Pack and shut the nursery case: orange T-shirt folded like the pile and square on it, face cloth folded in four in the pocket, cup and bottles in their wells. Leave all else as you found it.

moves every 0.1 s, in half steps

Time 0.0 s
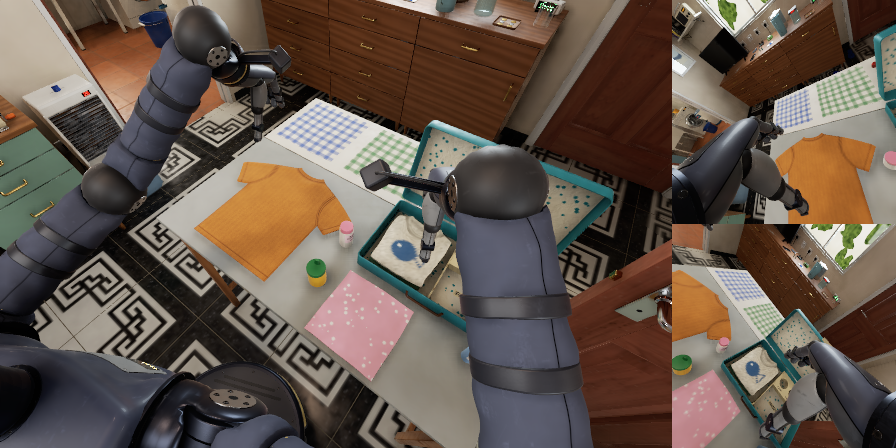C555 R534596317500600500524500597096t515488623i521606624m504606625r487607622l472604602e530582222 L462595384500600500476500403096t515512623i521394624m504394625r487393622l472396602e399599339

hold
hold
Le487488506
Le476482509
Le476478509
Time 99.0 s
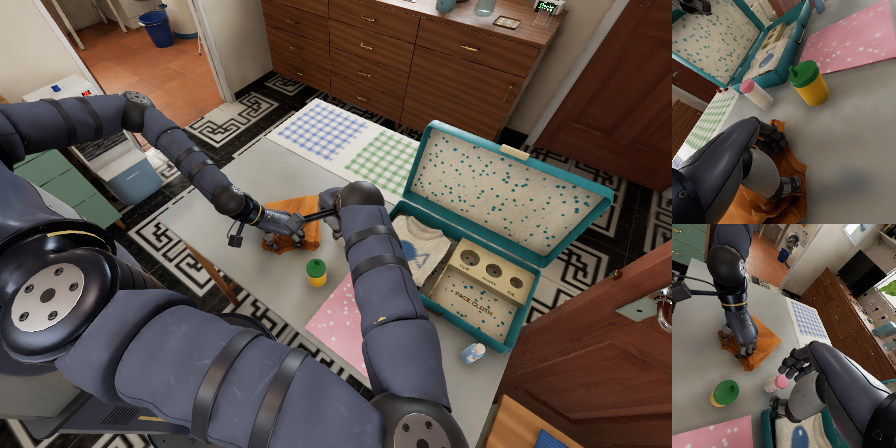C555 R495638345500600500468500595035t515522624i521572625m504572625r487573622l473574609e512575245 L460686361500600500400500491047t515484625i521422625m504422625r487422622l473419609e376607407

L491500499
L490500501t500506500i500494500m500494500r500494500l500495500e498494503
Lt500505500l500498500
L496496502i500497500l500498500
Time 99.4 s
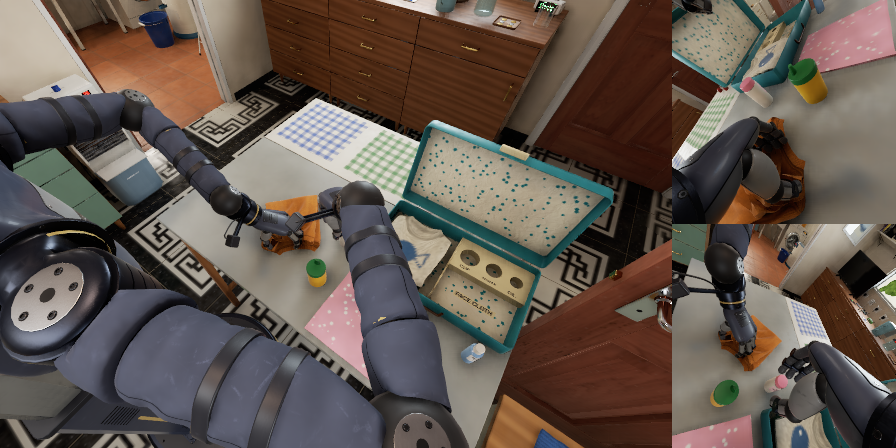C555 R495638345500600500468500595035t515522624i521572625m504572625r487573622l473574609e512575245 L458686362500600500400500491060t515491624i521416626m504415625r487415622l473414609e375607407

L497488501l500498500
L497480501
L498472499
L499464502
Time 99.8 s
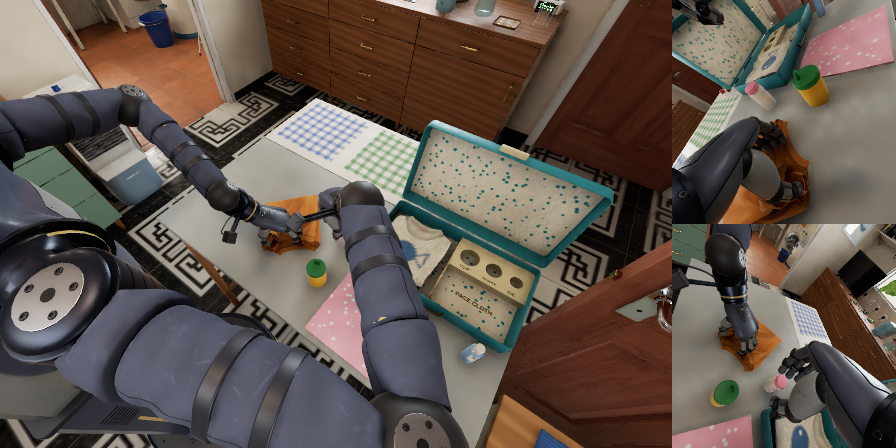C555 R495638345500600500468500595035t515522624i521572625m504572625r487573622l473574609e512575245 L457681362500600500400500492062t515492624i521415626m504415625r487414622l473411609e375604408

L497460501
L495460504500494500500t500497500i500501500m500501500r500502500l500503500
L490458510500482500500t500490500i500505500m500503500e494480510
L479454516500474500500t500498500i500501500m500501500r500504500l500504500
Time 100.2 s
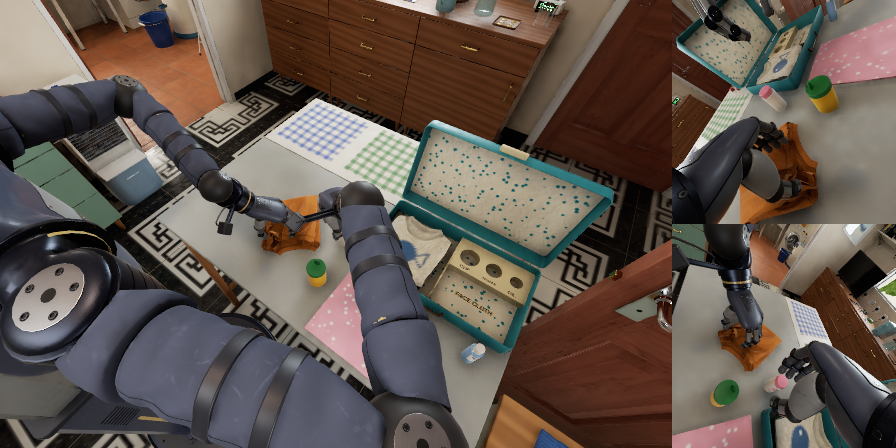C555 R495638345500600500468500595035t515522624i521572625m504572625r487573622l473574609e512575245 L456673363500600500401500485057t515489624i521416626m504416625r487416622l473414609e374600411

L468452523502472501500t501487499i500507500m500505500
L456452532500472500500t500499500i500503500m500503500r500503500l500502500
L448446542500474500500t500493499i500504499r500503500l500503500
L443442550499474502500t501485497i500509499m500506499r500505500l500505500e444464525
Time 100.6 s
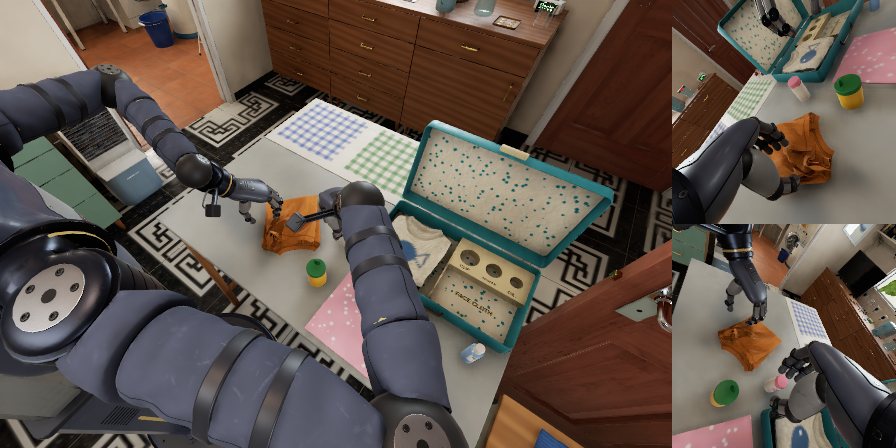C555 R495638345500600500468500595035t515522624i521572625m504572625r487573622l473574609e512575245 L448662369501600500406501465046t515482624i521422625m504420625r487419622l473418609e365596415

L442440556501472503500t500499500i500501500m500501500e442458524
L455454546502478501500t500493499i500506499m500504499e453466517
L478478522500490500500t499510501i500497500m500501500
hold
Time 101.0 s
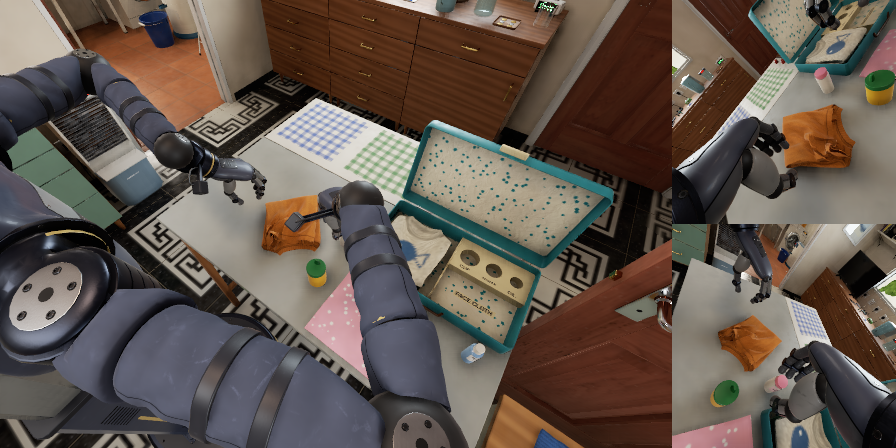C555 R495638345501600500468500595035t515522624i521572625m504572625r487573622l473574609e512575245 L438653378501600500412501452037t515477623i521426625m504424625r487423622l473421609e356590419

Lt500508501i500497501
Lt500503501
hold
L500500500500498500500t500499500r500501500l500501500
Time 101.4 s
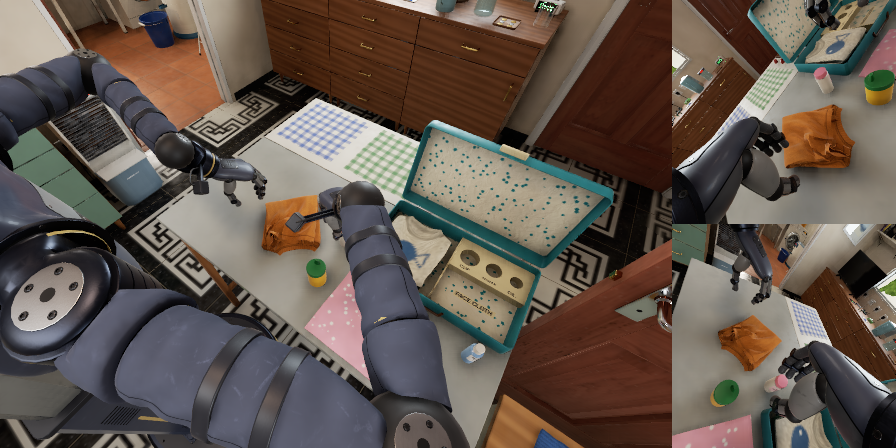C555 R495638345500600500468500595035t515522624i521572625m504572625r487573622l473574609e512575245 L438653378500600500412500452044t515483624i521424625m504424625r487423622l473422609e356590419

L506502497499486502500t500494499i500503499m500501500
L514502492496472502500t500498500i500502500m500502500r500502500l500502500
L518506492496466502500t500496500i500502500m500501500
L517508494496466502500t500500501m500502500r500502500l500502500
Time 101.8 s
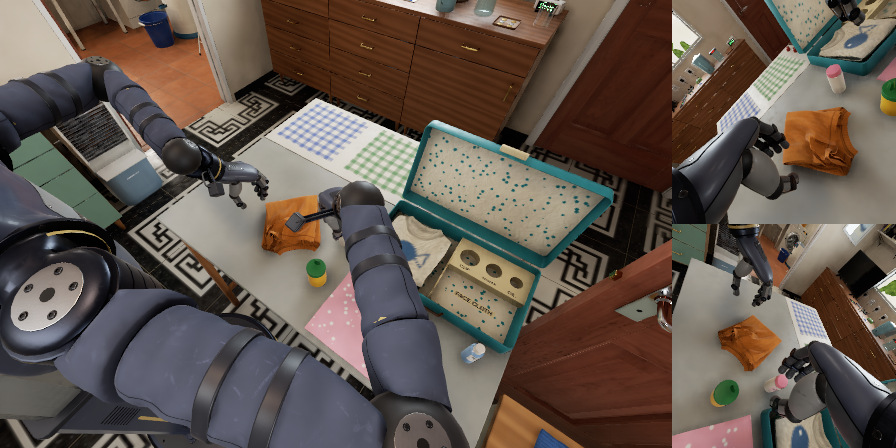C555 R495638345500600500468500595035t515522624i521572625m504572625r487573622l473574609e512575245 L441654377499600498424498435038t515479624i521426625m504425625r488425622l473423609e362593417

L515508497496466502500t500495499i500502500m500501500e541514485
L514508499496466502500t499500500m500502500r500502500l500502500
L513510501496466502500t500495499i500502500m500501500
L513512501496466502500t500501500m500502500r500502500l500502500
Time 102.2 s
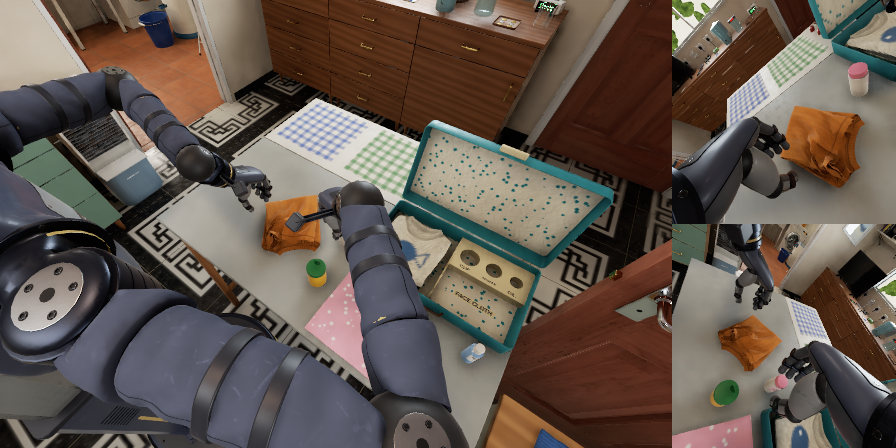C555 R495638345501600500468500595035t515522624i521572625m504572625r487573622l473574609e512575245 L444656377498600494443494418033t515476624i521428625m504427625r488427622l473425609e370597413

L513516501499468502500t500497500i500502500m500500501
L512518503497468501500t501492499i500504499m500502500r500502500l500502500
L511518502496466502500t500499500i500501500m500501500
L508518502496466502500t501494498i500504499m500503499r500502500l500502500e524518482
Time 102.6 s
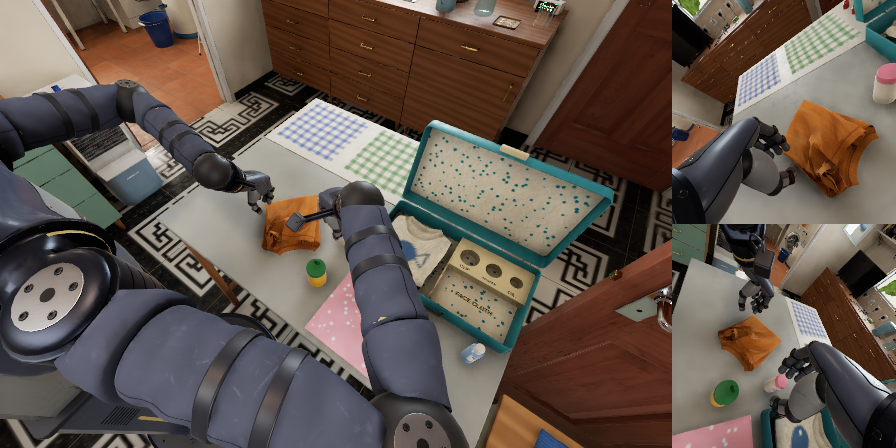C555 R495638345501600500468500595035t515522624i521572625m504572625r487573622l473574609e512575245 L447660377499600491465491407027t515472623i521431625m504429625r488429622l473427609e375602409

L508520502496466502500t500502501i500499501m499500500e521516484
L507522504496466502500t500496500i500502500m500501500r500502500l500502500
L506522506496466502500t499503501i500499500
L508522507497466501500t500494499i500504499m500503500r500502500l500502500
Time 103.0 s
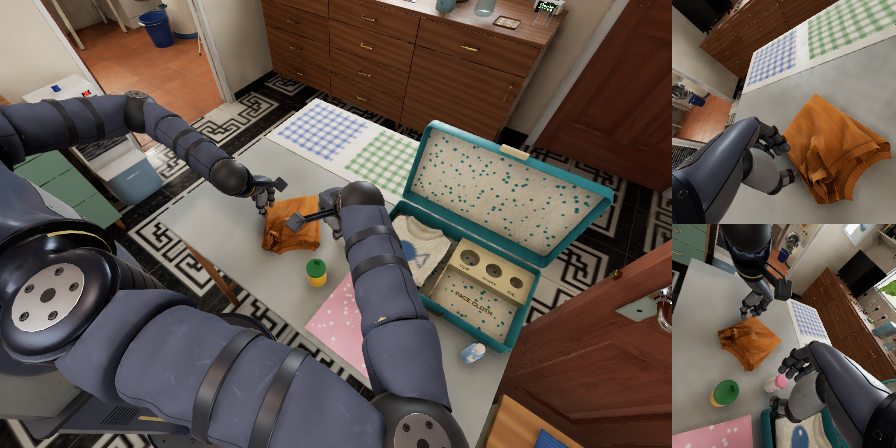C555 R495638345500600500468500595035t515522624i521572625m504572625r487573622l473574609e512575245 L449665378500599488490488401025t515471624i521432625m504430625r488432622l473429609e380606405

L505526507496466502500t500503501i500501501
L505528507496470502500t500498500i500501500m500501500
L504536509499482502500t500505501i500499501m500502501
L504544509t500503500m500501500
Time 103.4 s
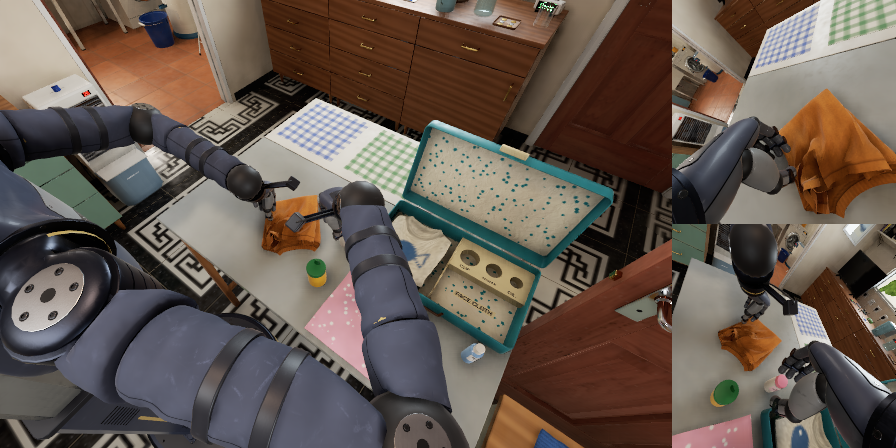C555 R495638345500600500468500595035t515522624i521572625m504572625r487573622l473574609e512575245 L450672380500599486508486401023t515471624i521433625m504432626r488433622l473430609e382612401

L502548508m500501500e500514493
L500548507e499512495
L500540504
L499530502
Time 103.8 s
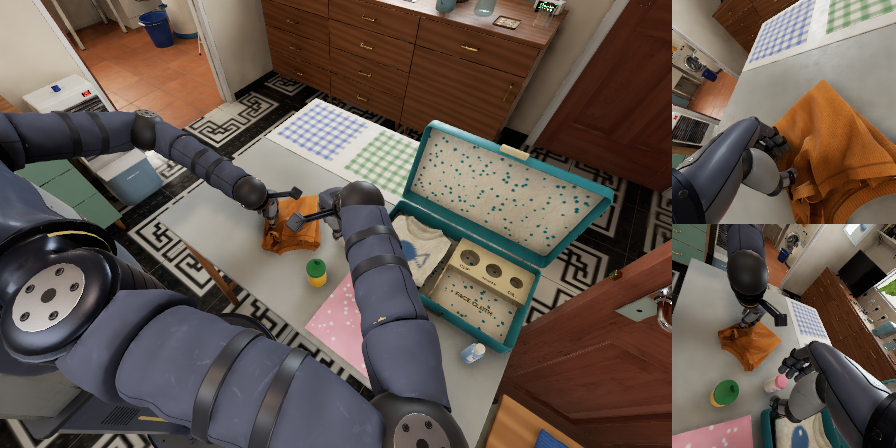C555 R495638345500600500468500595035t515522624i521572625m504572625r487573622l473574609e512575245 L450681381500599486508486401025t515473624i521433626m504433625r488433622l473430609e382615399

L500522500
L500520500
L498516499
L498512499t500504500i500496499m500496500r500496500l500496500
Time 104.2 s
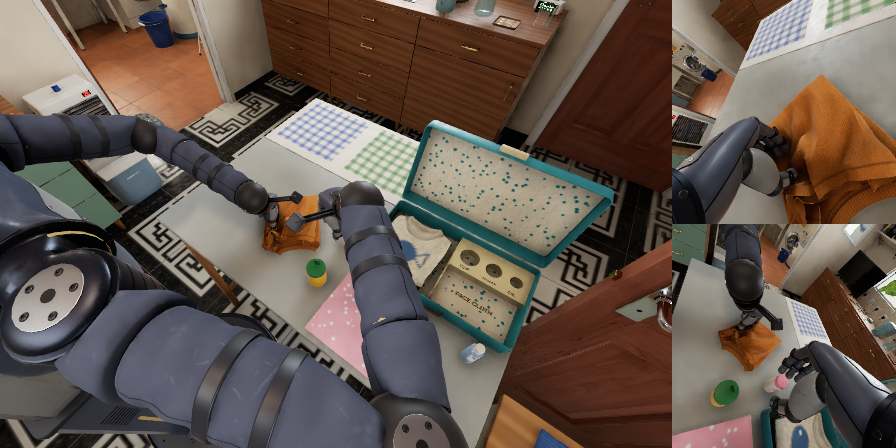C555 R495638345501600500468500595035t515522624i521572625m504572625r487573622l473574609e512575245 L450685381501599487508487401025t515473624i521433626m504433625r488433622l473430609e381617398

L499508497i500495499m500495500
L500506496503500499500t500504500i500493500m500494500r500496500
L501506494t500507501i500490501m500490501r500495500l500495500
L501506494502500501500t500506500i500490501m500490501
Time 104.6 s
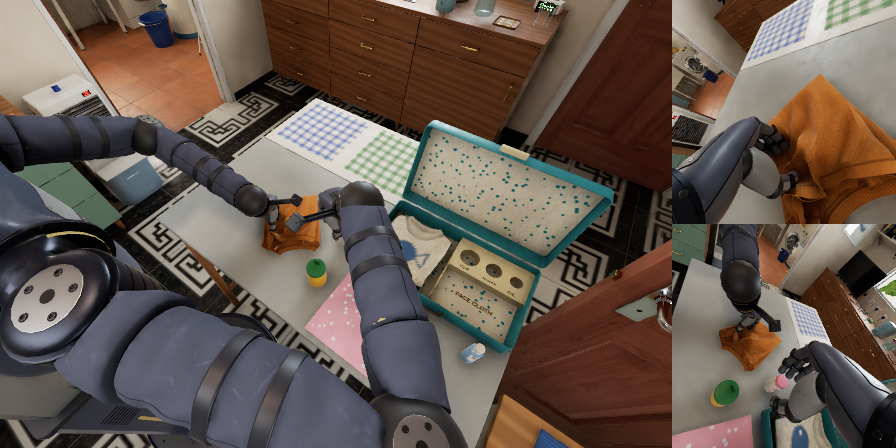C555 R495638345501600500468500595035t515522624i521572625m504572625r487573622l473574609e512575245 L450685380501599488508488401037t515479624i521428624m504427625r488426622l473424610e382617398

L501506491503500502500t500510500i501485501m500486501r500493500l500492500
L501506491t500506500i501488501m500491501r500497500l500497500
L501506491502500501500t500510500i501483500m501486500r500492500l500494500
L500508488502500501500t500504500i501487500m501490500r500495500
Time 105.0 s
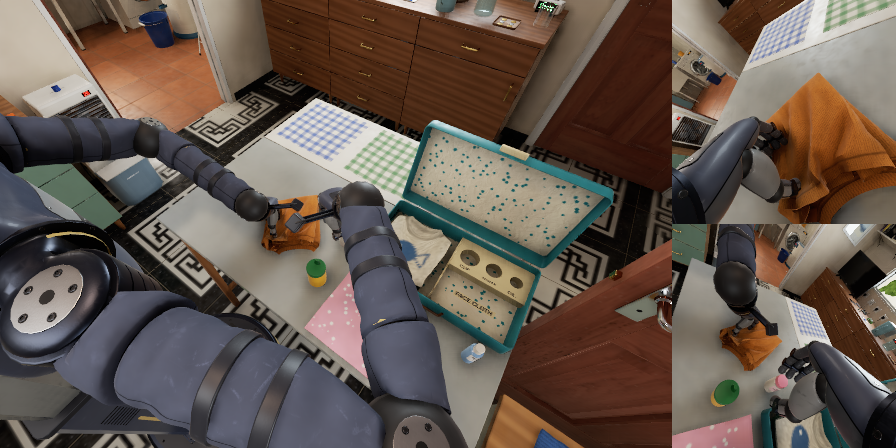C555 R495638345501600500468500595035t515522624i521572625m504572625r487573622l473574609e512575245 L451685378501600491508491401058t515489624i521416625m504414625r488419622l473417610e384618396

L501510487502500501500t500508500i501483499m501486500r500491500l500493500
L500510488502500501500t500505500m500491500l500494499
L500508488502500501500t500509500i500485498m500488500r500491500l500495499
L500506488502500501500t500508500m500492500l500495498
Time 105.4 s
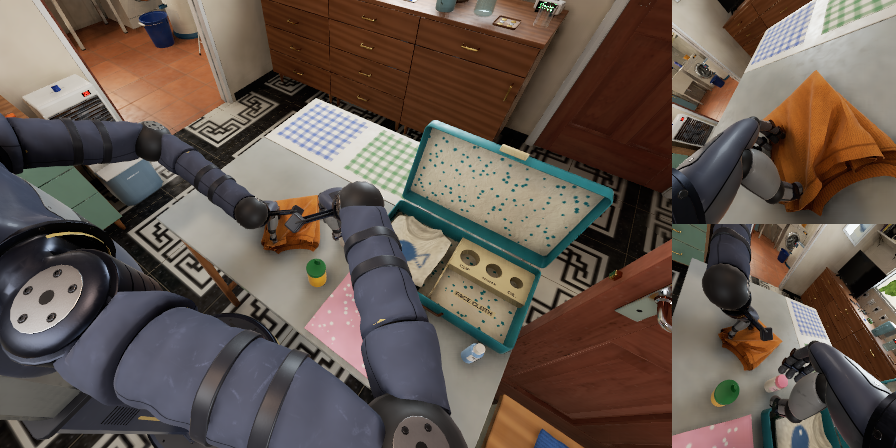C555 R495638345501600500468500595035t515522624i521572625m504572625r487573622l473574609e512575245 L451685375500600495508495400075t515493625i521403625m505403625r487410622l473411609e386619394

L500506488502500501500t500514499i500486497m499490499r500492500l499491496
L500506488502500501500t500514498i500491498m499493499r500495500l499493497
L498504487t499519497i501490498m499490499r500492500l500493497
L497504489502500501500t499517497i501496499m499493500r500496500l499493497
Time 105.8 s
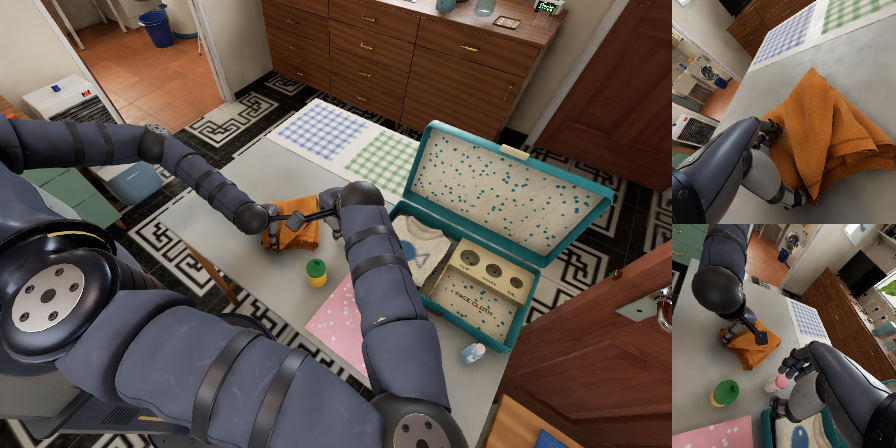C555 R495638345500600500468500595035t515522624i521572625m504572625r487573622l473574609e512575245 L451685373500600497509497400094t515503624i521391622m504396624r487403622l473406607e387619392

L497504489t499516496i501495498m499489500r500492500l500493497e497514489
L497500494503502499500t500498501i500502501m500497501r500498500l499495498e494516490
L496492495502506501500t500493502i500504502m500500501
L497482498500510500500t500488503i499512505m500506501r500503500l499501501
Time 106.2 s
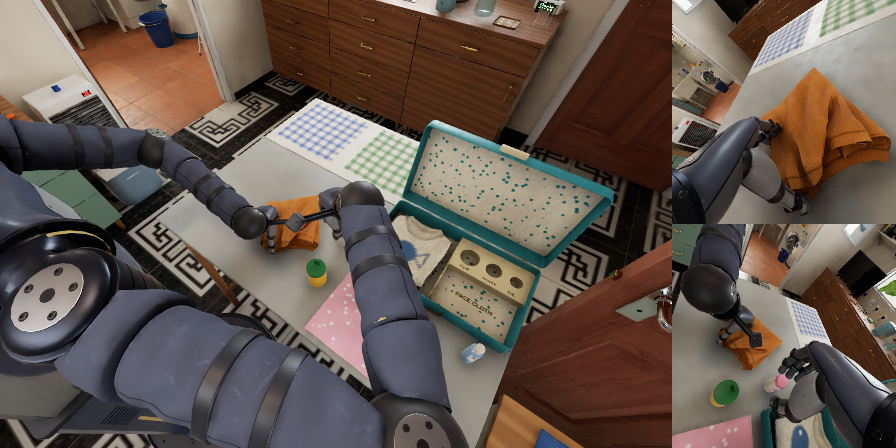C555 R495638345500600500468500595035t515522624i521572625m504572625r487573622l473574609e512575245 L450684371499600499505499400096t515510623i521391623m504390625r487398622l472400605e387621390

L497466498500512500500i499512504m500508501r500504500
L497450498500512500500t500493501i500511502m500511501l500504502
L497436498500512500500t500495500i500505500m500511500r500504500l500503501
L497428501500512500500t500495500i500502499r500504500
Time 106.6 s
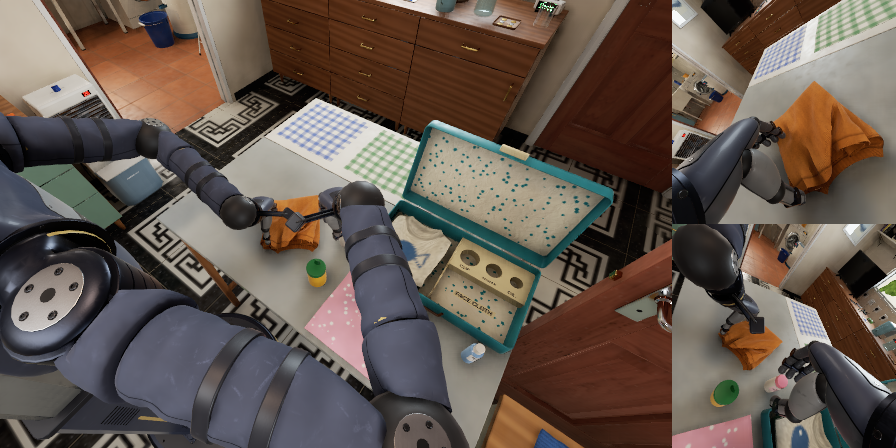C555 R495638345500600500468500595035t515522624i521572625m504572625r487573622l473574609e512575245 L450675371500600499497499400084t515502625i521404626m504402625r487402622l472403606e386617394

L499424502502512501500t500496500i500503500m500505500r500504500l500504502e507452527
L500430500502512501500t500497500i500505500m500505500r500504500e514438527
L501458498500508500500t500499500i500501500m500501500r500504500e511454518
L499486497t501491500i500504500m500502500
